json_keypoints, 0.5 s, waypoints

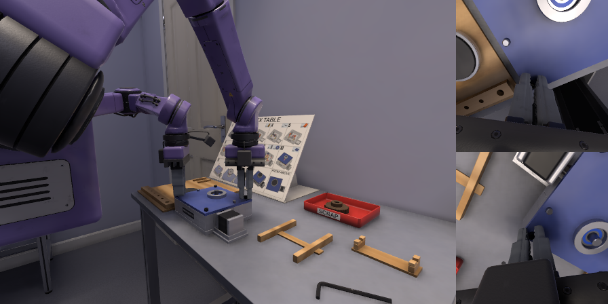R 460 -83 70, 0 0 -100, -70 72 0, 9. L 344 56 69, 0 0 -100, -61 -79 0, 8. Base. Camera 86 -498 253, 61 78 -14, 79 -61 -2
{"right": {"points": [460.5, -83.6, 189.6, 470.3, -93.5, 69.5, 450.2, -73.0, 69.6]}, "left": {"points": [344.0, 56.0, 189.0, 335.7, 44.7, 69.0, 353.1, 67.1, 69.0]}, "base": [0.0, 0.0, 0.000]}

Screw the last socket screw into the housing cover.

{"right": {"points": [461.0, -83.6, 189.4, 481.8, -88.8, 69.4, 439.3, -78.5, 69.5]}, "left": {"points": [344.1, 56.0, 189.4, 341.9, 34.4, 69.4, 347.2, 77.5, 69.4]}, "base": [0.1, 0.0, 0.000]}
